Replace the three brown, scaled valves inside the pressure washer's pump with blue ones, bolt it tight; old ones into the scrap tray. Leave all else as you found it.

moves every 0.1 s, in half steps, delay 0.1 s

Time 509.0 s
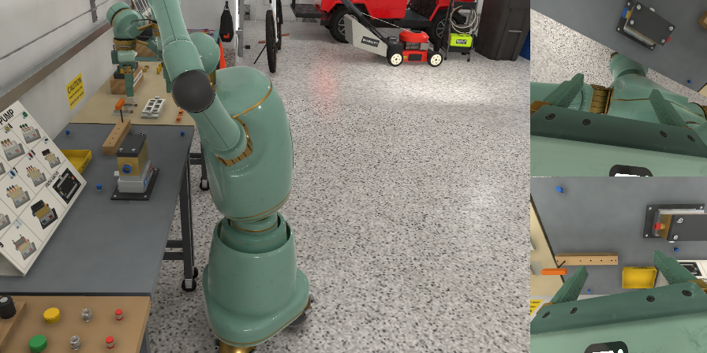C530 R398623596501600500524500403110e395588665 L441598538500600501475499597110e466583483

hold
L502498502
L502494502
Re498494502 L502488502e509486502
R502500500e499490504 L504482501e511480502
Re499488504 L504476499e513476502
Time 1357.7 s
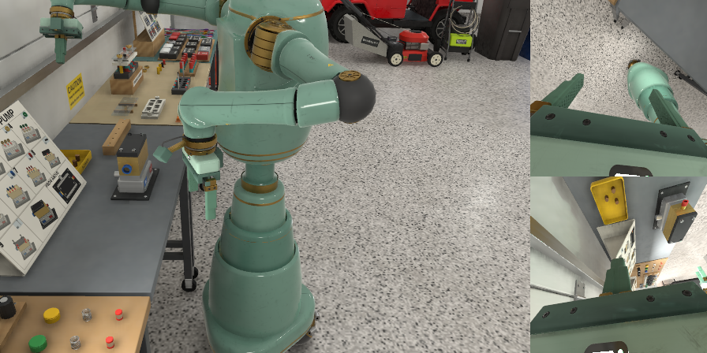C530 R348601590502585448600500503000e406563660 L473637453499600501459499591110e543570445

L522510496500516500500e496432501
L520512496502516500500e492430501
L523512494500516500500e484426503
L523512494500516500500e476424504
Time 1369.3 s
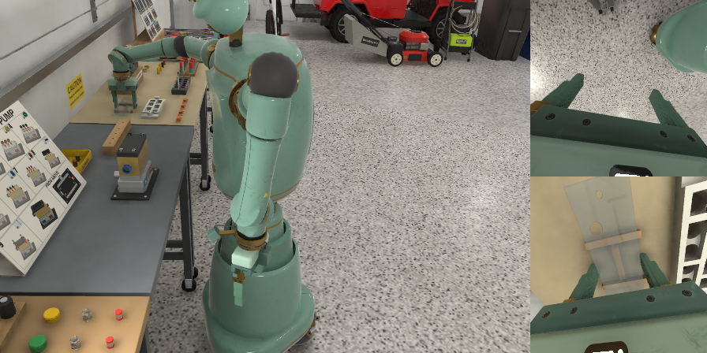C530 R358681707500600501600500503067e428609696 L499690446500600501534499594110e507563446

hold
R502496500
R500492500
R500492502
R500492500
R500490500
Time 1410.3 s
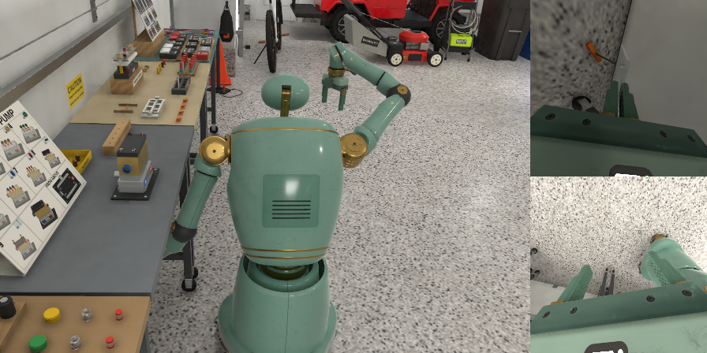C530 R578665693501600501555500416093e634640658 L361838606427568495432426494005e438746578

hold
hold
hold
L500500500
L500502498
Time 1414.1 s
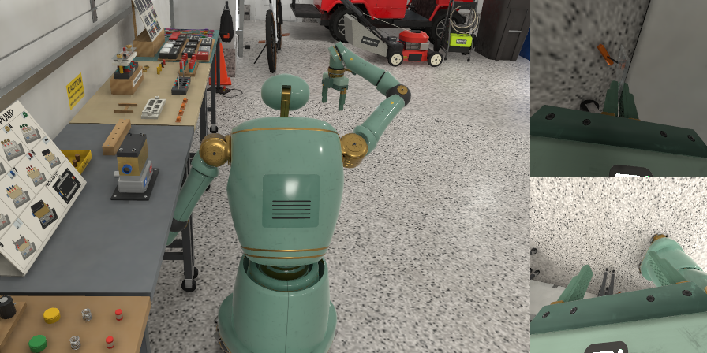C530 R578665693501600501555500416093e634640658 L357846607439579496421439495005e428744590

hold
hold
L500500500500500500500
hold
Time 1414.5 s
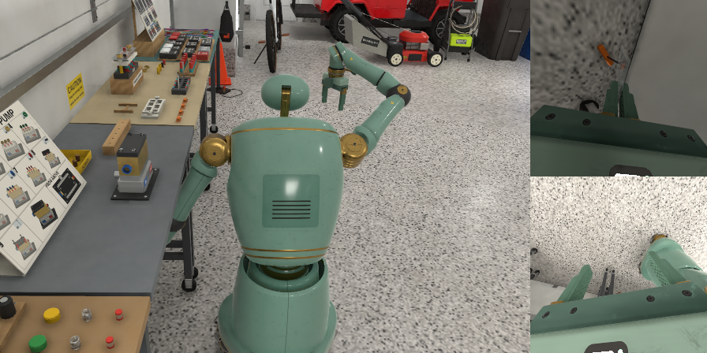C530 R578665693501600501555500416093e634640658 L356846606439579496421439495005e426743590

L500498500
hold
hold
hold
B500497500
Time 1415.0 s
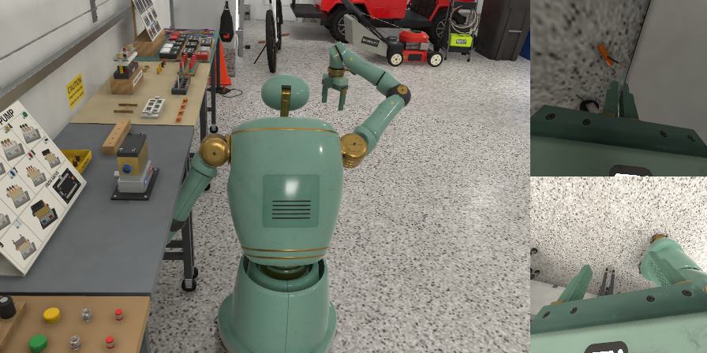C530 R578665693501600501555500416093e634640658 L356846606439579496421439495005e426743590

B500494500
B500492500
B500490500
B500487500
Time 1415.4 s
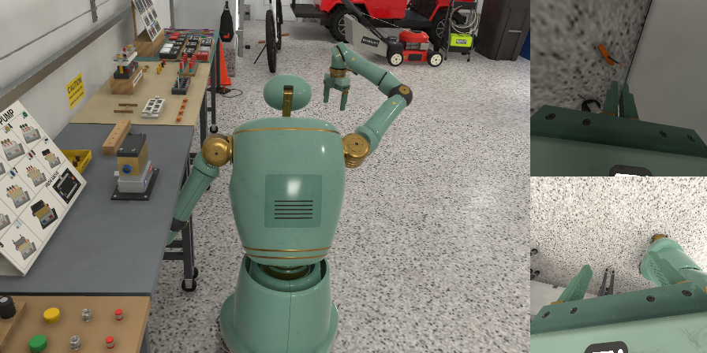C530 R581665693501600501555500416093e636640658 L359846607439579496421439495005e428743590

B500486500
B500486500
B500486500
B500487500
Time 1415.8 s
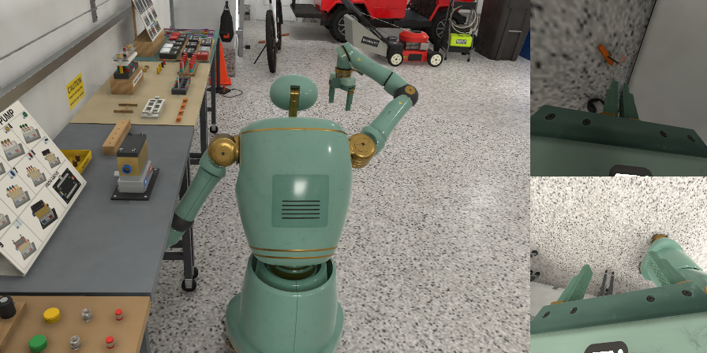C530 R586665694501600501555500416093e642640658 L364846607439579496421439495005e434743591

B500488500
B500490500
B500493500
B500496500
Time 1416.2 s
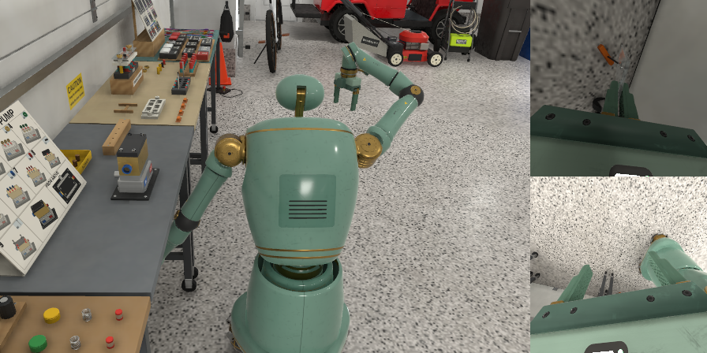C530 R592665694501600501555500416093e647640659 L370846607439579496421439495005e439743591

hold
hold
hold
hold
B500499500
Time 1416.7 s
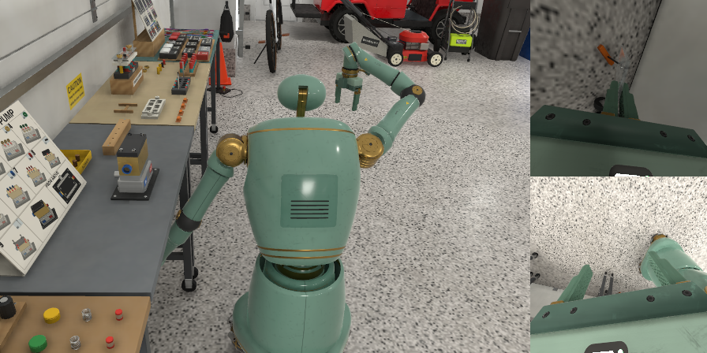C530 R593665694501600501555500416093e648640659 L371846607439579496421439495005e440743591

hold
B500498500
B500497500
B500496500
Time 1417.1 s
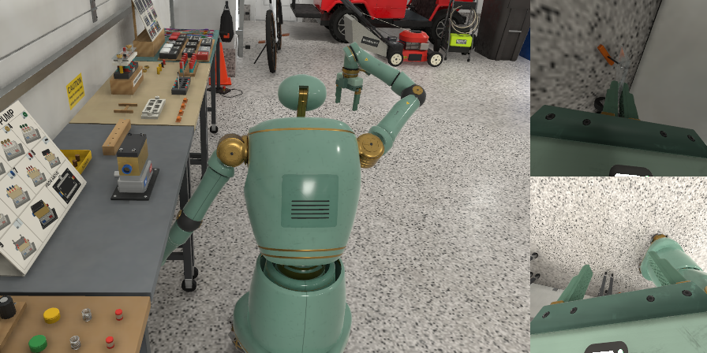C530 R593665694501600501555500416093e649640659 L371846607439579496421439495005e441743591

B500495500
B500495500
B500494500
B500493500
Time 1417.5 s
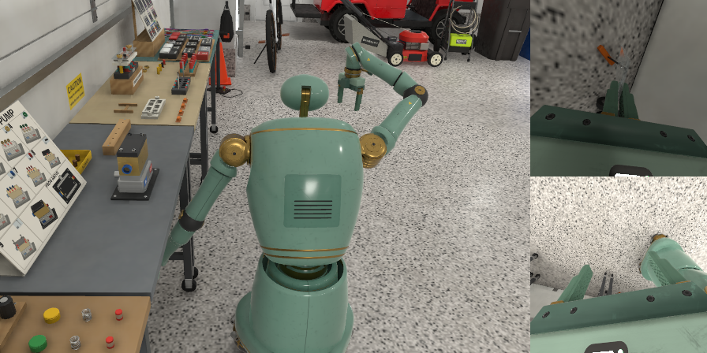C530 R595665694501600501555500416093e651640659 L373846608439579496421439495005e443743591

B500493500
B500492500
B500492500
B500491500
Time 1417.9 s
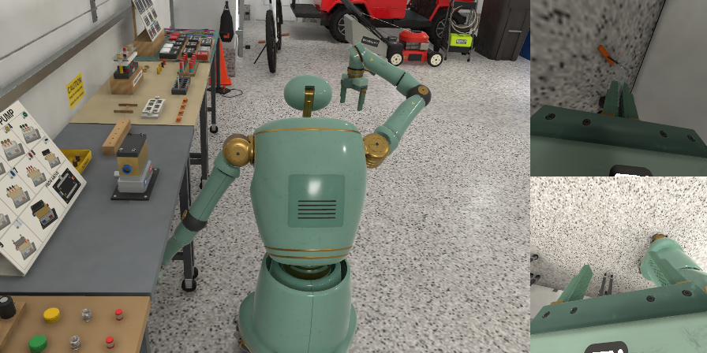C530 R599665695501600501555500416093e654640659 L377846608439579496421439495005e446743591

B500490500
B500489500
B500489499
B500489500
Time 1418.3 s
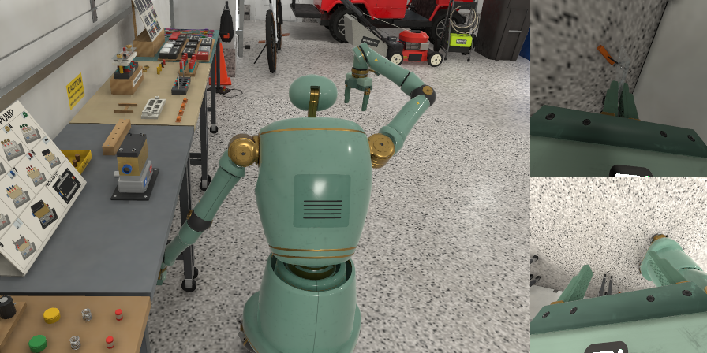C530 R603665695501600501555500416093e659640659 L381846608439579496421439495005e450743592

B500488500
B500487500
B500487500
B500487500
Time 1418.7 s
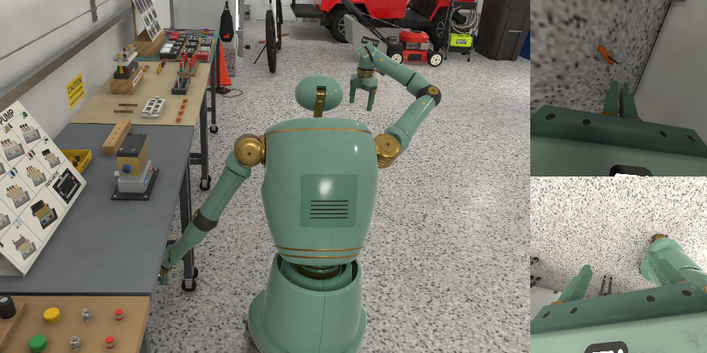C530 R609665695501600501555500416093e664640660 L387846608439579496421439495005e456743592

B500486500
B500485500
B500485499
B500485499
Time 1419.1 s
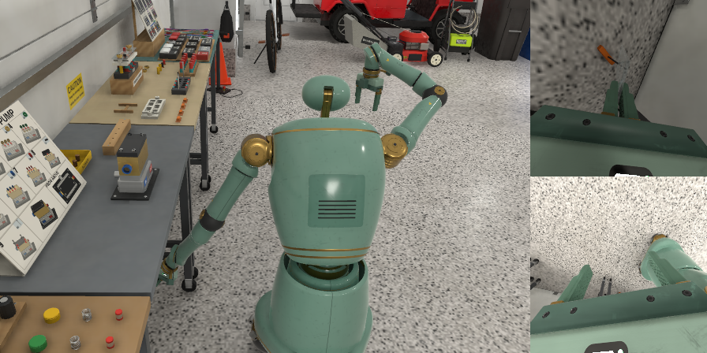C530 R615665696501600501555500416093e670640660 L393846609439579496421439495005e462743593

B500485500
B500484500
B500484500
B500484500
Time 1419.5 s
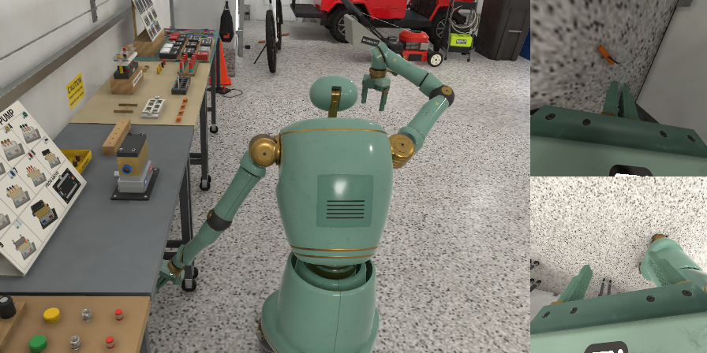C530 R622665696501600501555500416093e677640660 L400846610439579496421439495005e469743593

B500483500
B500483500
B500483500
B500483500
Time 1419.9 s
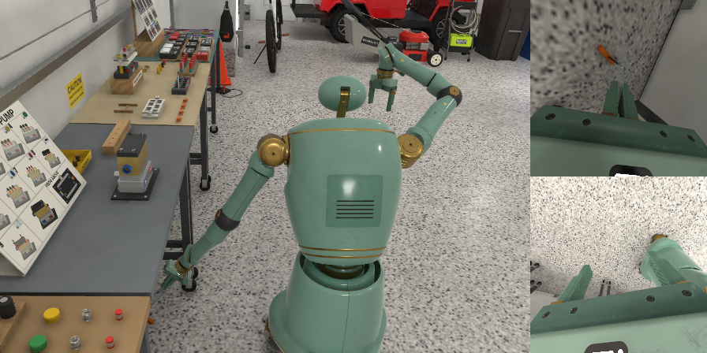C530 R629665696501600501555500416093e684640661 L407846610439579496421439495005e476743594

B500483500
B500483499
B500482499
B500482500
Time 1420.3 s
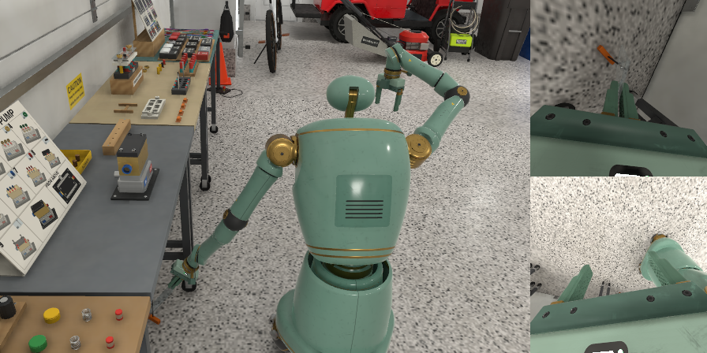C530 R637665697501600501555500416093e692640661 L415846611439579496421439495005e484743594

B500483500
B500483500
B500483500
B500483500
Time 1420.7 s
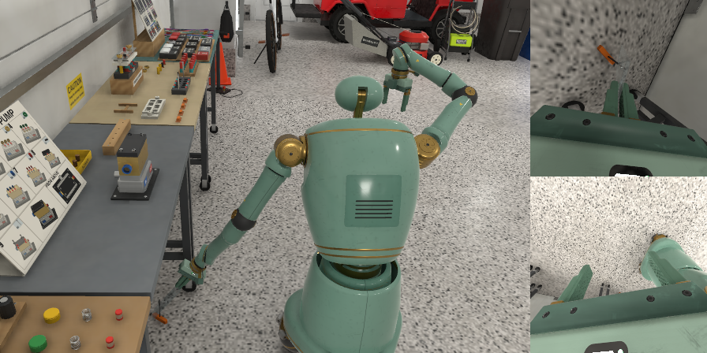C530 R645665697501600501555500416093e700640662 L423846611439579496421439495005e491743595

B500483500
B500483500
B500483499
B500484499
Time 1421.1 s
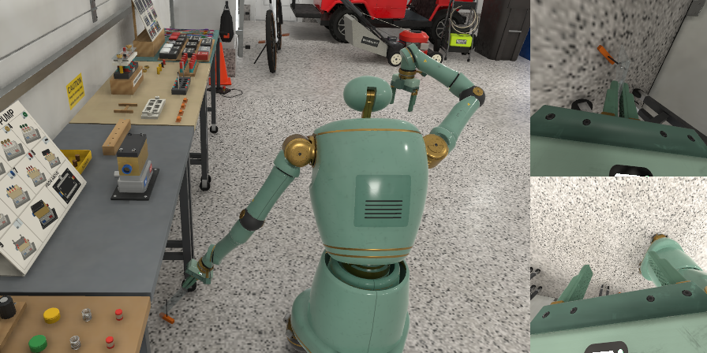C530 R652665698501600501555500416093e707640662 L430846612439579496421439495005e499743595

B500484500
B500484500
B500485500
B500485500
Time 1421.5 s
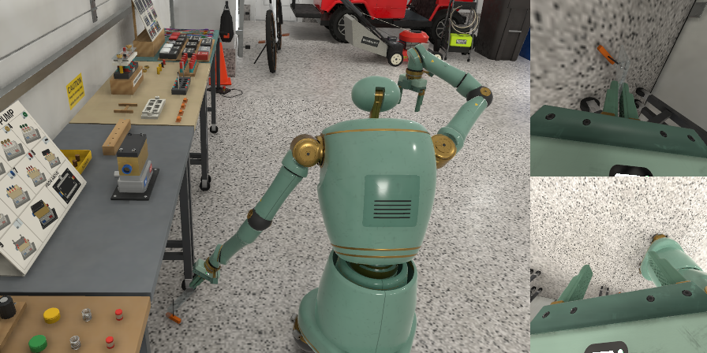C530 R660665698501600501555500416093e715640662 L437846613439579496421439495005e506743596

B500485500
B500486500
B500486500
B500487500
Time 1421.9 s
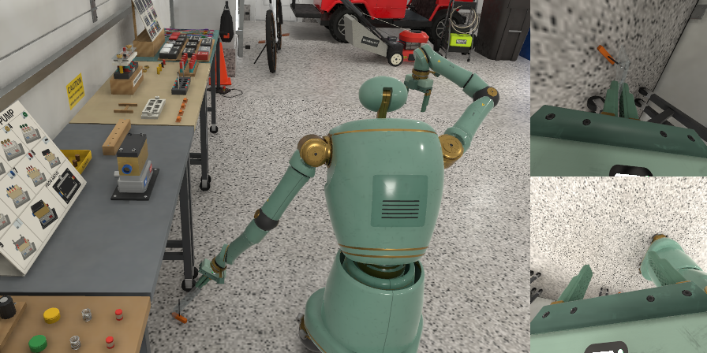C530 R666665699501600501555500416093e721640663 L444846613439579496421439495005e512743596

B500487500
B500488500
B500488500
B500489499
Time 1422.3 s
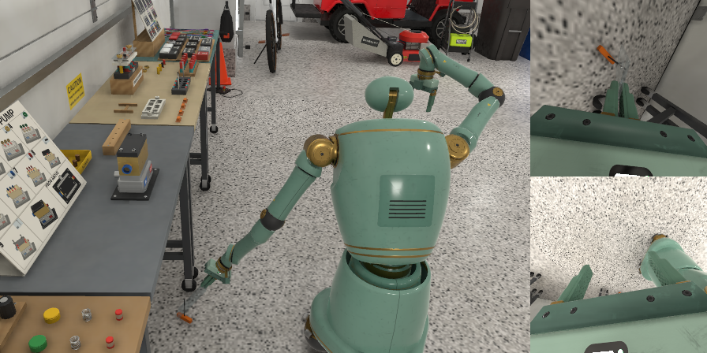C530 R672665699501600501555500416093e727640663 L449846613439579496421439495005e518743596

B500489499
B500490500
B500491500
B500491500
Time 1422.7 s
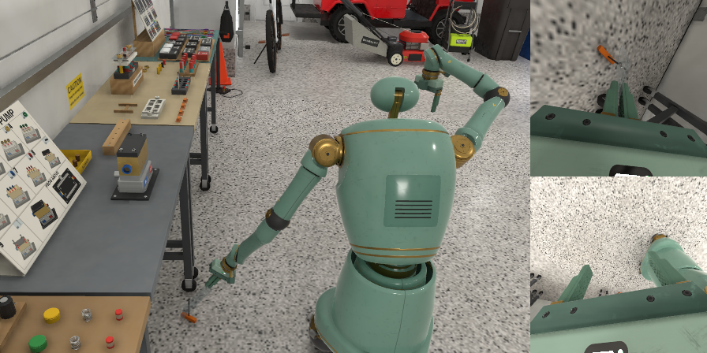C530 R676665699501600501554500416093e732640663 L454846614439579496421439495005e523743597

B500491500
B500492500
B500493500
B500494500
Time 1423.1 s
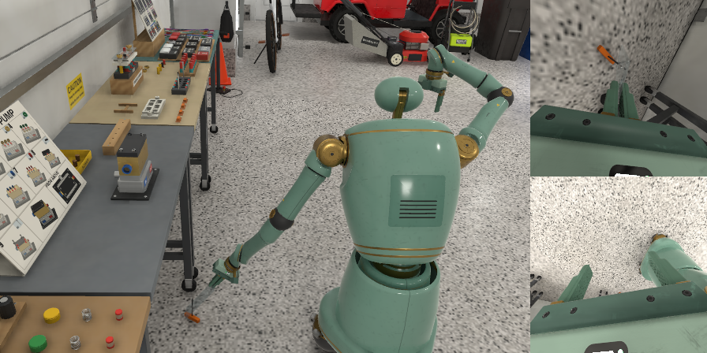C530 R680665699501600501554500416093e735640664 L458846614439579496421439495005e527743597

B500495500
B500495500
B500496500
B500496500
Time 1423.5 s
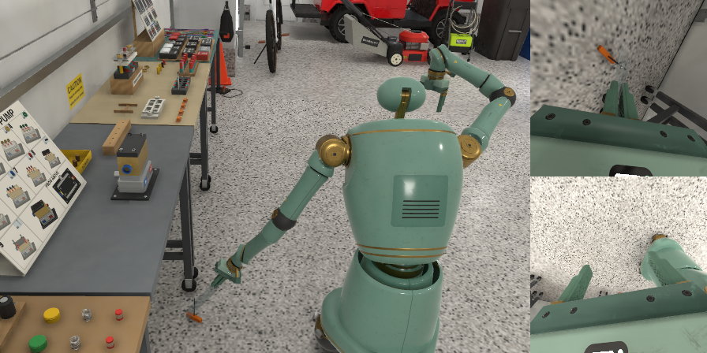C530 R682665699501600501554500416093e738640664 L460846614439579496421439495005e529743597

hold
B500498500
hold
hold
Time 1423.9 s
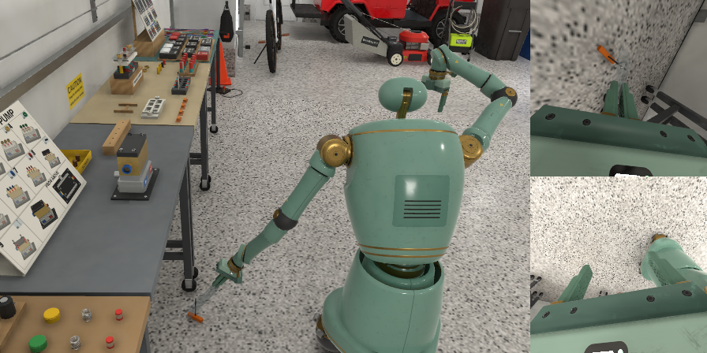C530 R683665700501600501554500416093e739640664 L461846614439579496421439495005e530743597

hold
hold
Le492496500
Le484490499
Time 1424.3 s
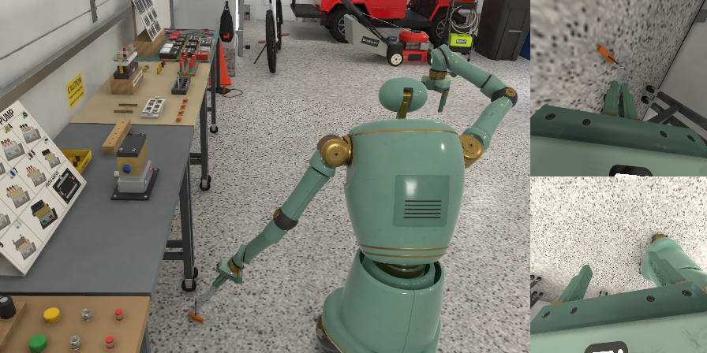C530 R683665700501600501554500416093e739640664 L461846614439579496421439495005e531743597

Le480488500
Le480488504
Le479488506
Le479488508
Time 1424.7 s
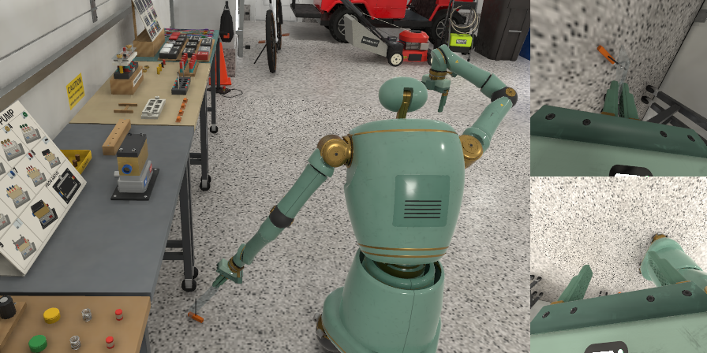C530 R683665700501600501554500416093e739640664 L461846614439579497421439495005e527741598

Le481488510
Le484490511
Le484490511
Le484490513
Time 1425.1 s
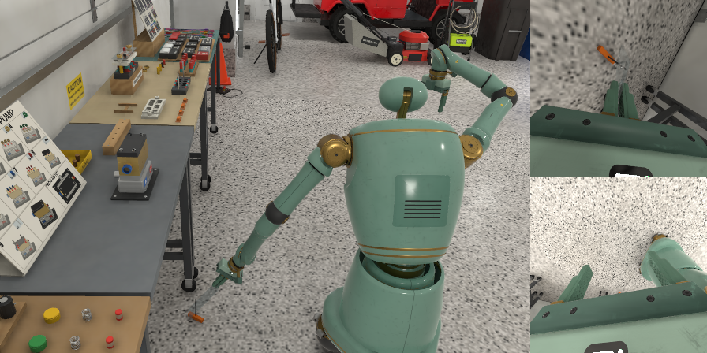C530 R683665700501600501554500416093e739640664 L461846614439579497421439495005e523738600

Le485490515
Le487492517
Le489492518
Le491494518
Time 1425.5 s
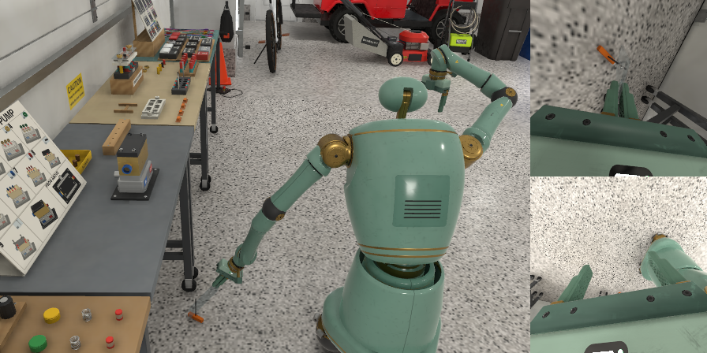C530 R683665700501600501554500416093e739640664 L461846614439579497421439495005e520736603

Le491494518
Le494494520
Le494496520
Le495496519
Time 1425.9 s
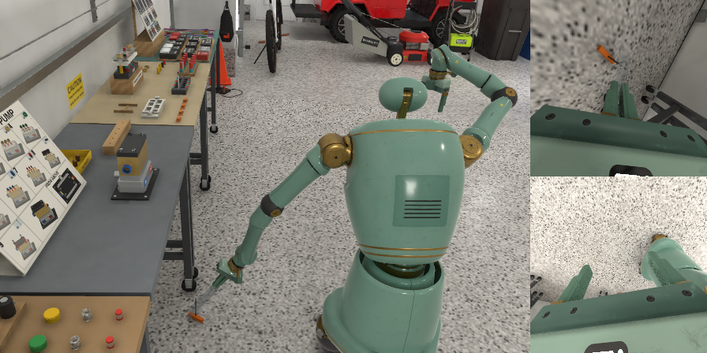C530 R683665700501600501554500416093e739640664 L461846614439579497421439495005e518735607

Le498496521
Le498498521
Le500498520
L502500500e502500522
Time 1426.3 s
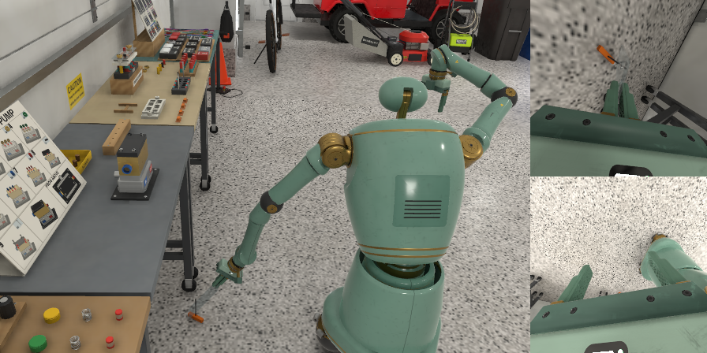C530 R683665700501600501554500416093e739640664 L461846614439579497421439495005e517734611

Le502500522
L500498500500500498500
L500496500
L500492498501500494500
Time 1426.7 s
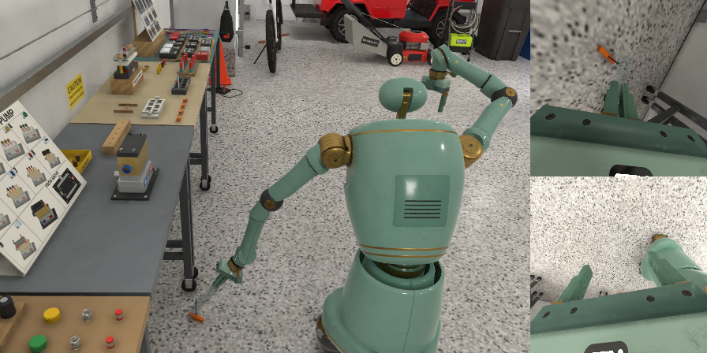C530 R683665700501600501554500416093e739640664 L461846614440580496420440495005e517734615

L500490500502500489500
L500488500501500486500
L502488500501500486500
L504488499501500486500
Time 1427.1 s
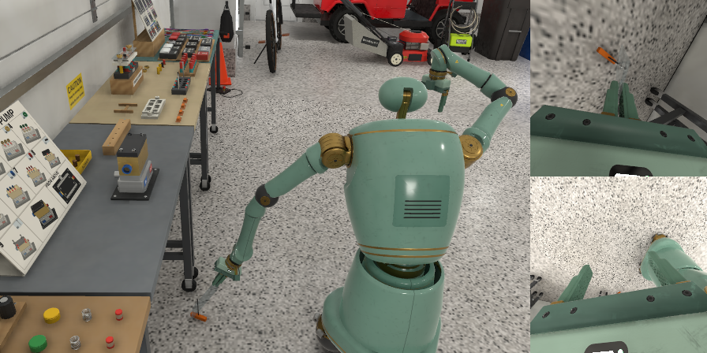C530 R683665700501600501554500416093e739640664 L461844614447584497416447495005e513729615

L508488500501500486500
L510488500501500486500
L510488500501500484500
L512488500501500484500
